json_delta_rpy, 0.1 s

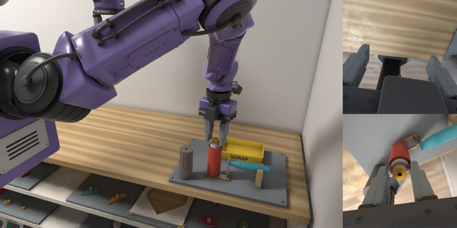R 460 -416 133, 0 0 -100, -20 -98 0, 35. L 599 16 380, 0 0 -100, 0 -100 0, 94. Base. Camera -238 -583 537, 83 37 -42, 40 -92 -1

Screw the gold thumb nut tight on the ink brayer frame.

{"right": {"position": {"x": -0.1, "y": 0.1, "z": 0.7}, "rotation": {"roll": 0.0, "pitch": 0.0, "yaw": -0.3}, "grip": 0.00}}
